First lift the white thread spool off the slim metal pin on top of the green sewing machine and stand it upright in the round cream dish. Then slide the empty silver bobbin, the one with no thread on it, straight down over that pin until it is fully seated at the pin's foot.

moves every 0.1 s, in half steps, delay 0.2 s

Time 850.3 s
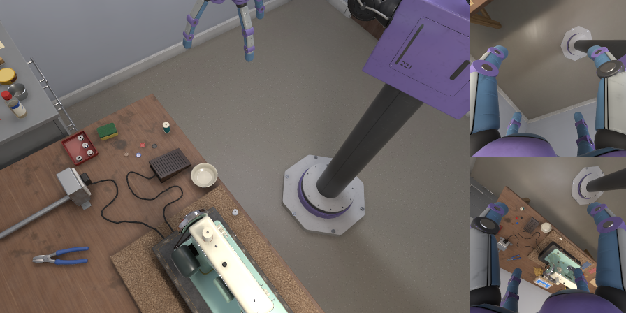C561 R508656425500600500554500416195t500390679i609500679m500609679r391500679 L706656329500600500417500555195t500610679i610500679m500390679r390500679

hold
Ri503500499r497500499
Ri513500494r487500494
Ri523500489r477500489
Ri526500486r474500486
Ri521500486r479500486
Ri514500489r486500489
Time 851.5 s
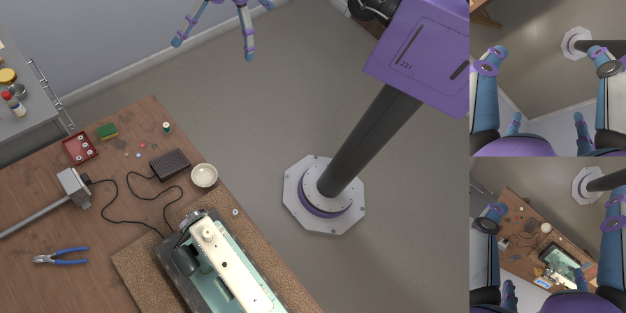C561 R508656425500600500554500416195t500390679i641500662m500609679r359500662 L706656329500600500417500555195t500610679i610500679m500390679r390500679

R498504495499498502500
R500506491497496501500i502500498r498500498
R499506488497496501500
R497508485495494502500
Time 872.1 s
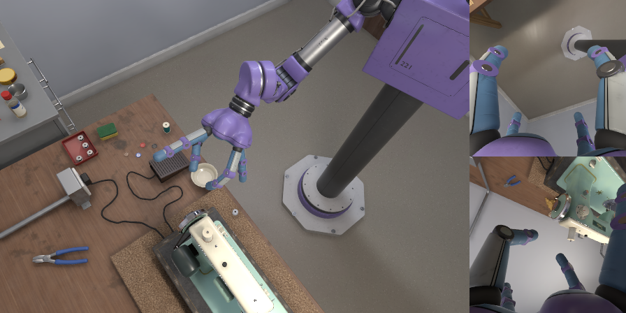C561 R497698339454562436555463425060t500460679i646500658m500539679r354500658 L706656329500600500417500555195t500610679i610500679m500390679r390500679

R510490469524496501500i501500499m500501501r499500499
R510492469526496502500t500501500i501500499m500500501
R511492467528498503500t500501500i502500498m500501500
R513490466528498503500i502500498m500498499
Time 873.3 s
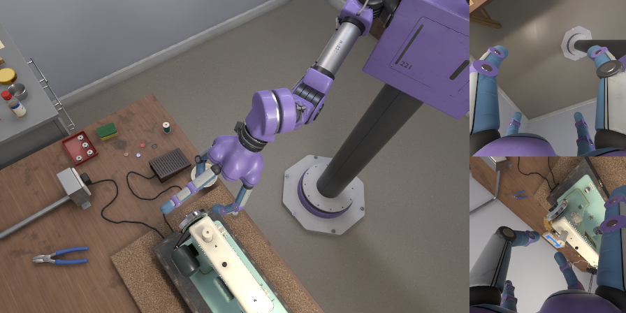C561 R501694325454582465561500421052t500464679i639500663m500535679r358500661 L706656329500600500417500555195t500610679i610500679m500390679r390500679

R500504482t500502499i506500494m500497499r499500499
R502504471t500508497i500500499m500488495r503500503
R501508464t500499502i503500498m500504503r498500498
R501512460t500502499i503500497m500496499r501500501
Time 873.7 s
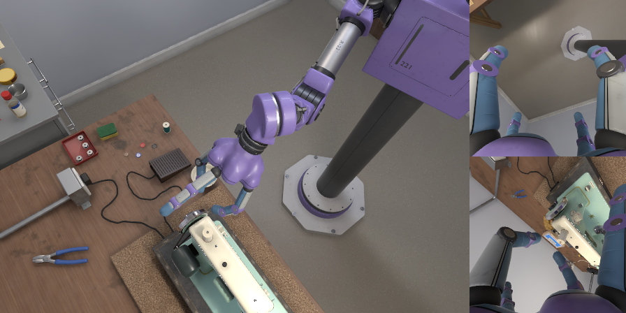C561 R501694323454582465561500420041t500468677i643500660m500529676r356500659 L706656329500600500417500555195t500610679i610500679m500390679r390500679

R503518461t500497502i506500495m500506503r498500498
R503520463m500504502
R502524470t500498502
R500528478
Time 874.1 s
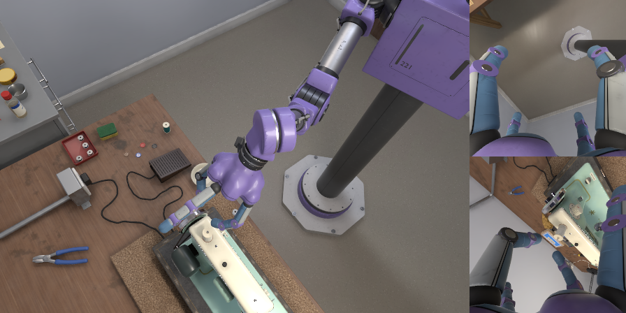C561 R502697315455582466561500420039t500469677i642500661m500528677r355500659 L706656329500600500417500555195t500610679i610500679m500390679r390500679

R501530485
R501528489
R501520494
R499512497
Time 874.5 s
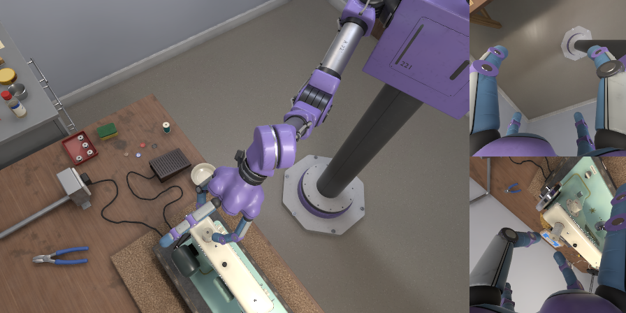C561 R502703309455582466561500420045t500467679i645500658m500532679r354500658 L706656329500600500417500555195t500610679i610500679m500390679r390500679

R500508500
R500504500
hold
hold
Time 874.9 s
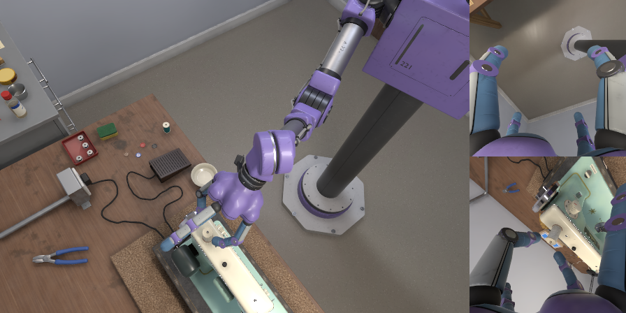C561 R502706309454582465561500420045t500467679i645500658m500532679r354500658 L706656329500600500417500555195t500610679i610500679m500390679r390500679

hold
R500504500t500502499m500497499
R499508497t500509497i498500501m500488495r504500503
R498512499t500503499i501500499m500496498r500500501
R500516500t500509496i499500501m500487494r504500504
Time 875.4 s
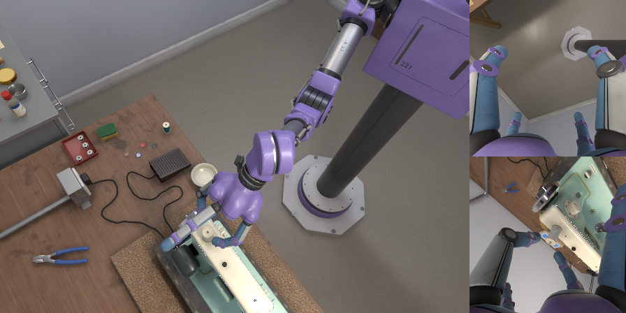C561 R502706308454582465561500420044t500468679i645500658m500532679r354500658 L706656329500600500417500555195t500610679i610500679m500390679r390500679

R497520501t500499500i504500497m500501501r498500498
R498522499t500506498i500500499m500492497r504500503
R498520499t500494503i503500497m500508504r498500498
R501518498t500501500i502500498m500499500r497500497
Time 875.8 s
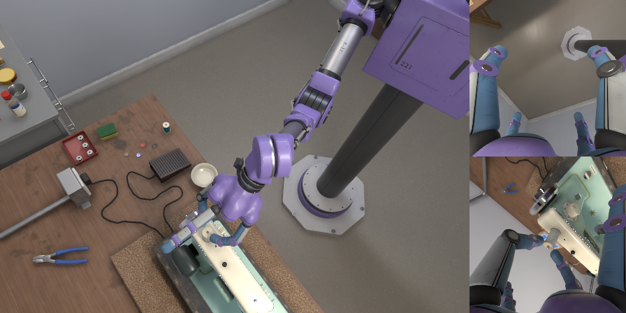C561 R502710308454582465561500420025t500476675i643500660m500521674r356500660 L706656329500600500417500555195t500610679i610500679m500390679r390500679

R500514500t500495503i503500497m500508504r497500497
R500510500i503500497m500505503r495500496
Rr491500492
R500502500i503500497r491500492
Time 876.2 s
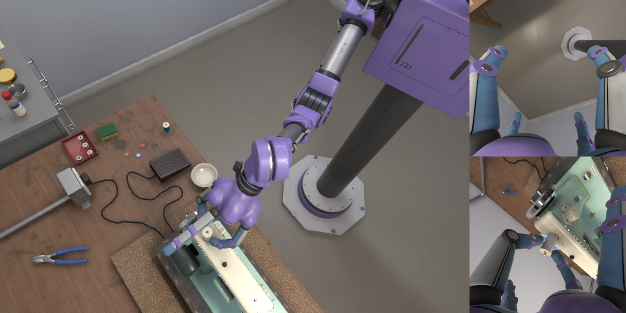C561 R502713308454582465561500420030t500474677i641500662m500524676r361500664 L706656329500600500417500555195t500610679i610500679m500390679r390500679

Ri503500497r495500496
Ri503500497
Rt500505500i508500493m500495500r499500499
hold
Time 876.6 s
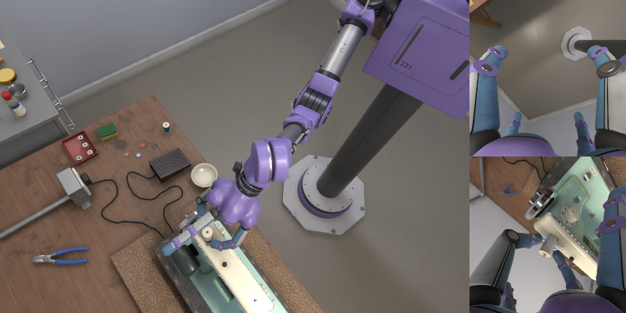C561 R501714308454582465561500420038t500471679i638500664m500529679r355500659 L706656329500600500417500555195t500610679i610500679m500390679r390500679

Rt500505500m500494500
Rt500505500m500494500
Rt500505500m500494500
Rt500505500m500494500
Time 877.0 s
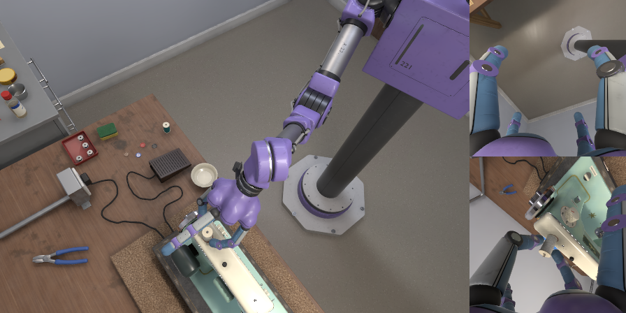C561 R501714308454582465561500420028t500476679i642500661m500524679r354500658 L706656329500600500417500555195t500610679i610500679m500390679r390500679

Rt500501500m500498499
Rt500504497i502500498m500493496r502500502
Rt500507495i499500501m500489493r505500505
Rt500509495i494500505m500487493r507500506
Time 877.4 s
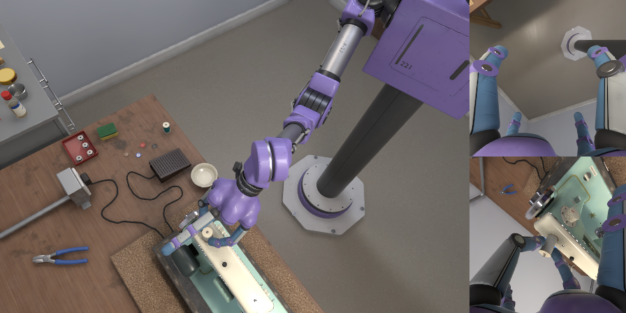C561 R502714308454582465561500420021t500480680i643500661m500520680r354500658 L706656329500600500417500555195t500610679i610500679m500390679r390500679

Rt500508496i492500506r508500507
Ri491500506r508500506
Ri493500505r508500506
Ri492500505r508500506
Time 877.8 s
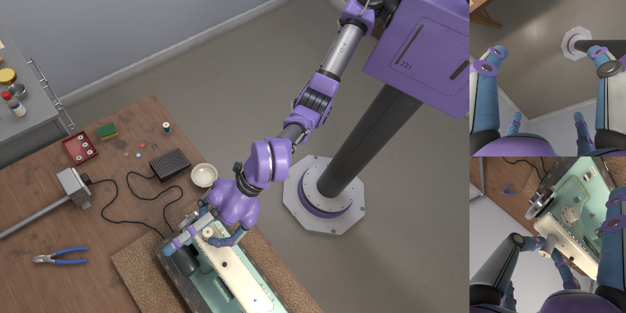C561 R501714308454582465561500420019t500480678i637500665m500519679r361500663 L706656329500600500417500555195t500610679i610500679m500390679r390500679

Ri492500505r508500505
Rr505500503
Ri495500503r502500501
Ri496500502r504500502
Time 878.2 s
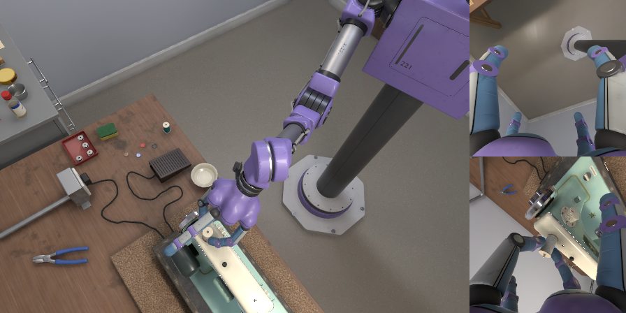C561 R501714308454582465561500420019t500480678i627500672m500519679r370500671 L706656329500600500417500555195t500610679i610500679m500390679r390500679

hold
hold
Ri497500501r504500502
hold
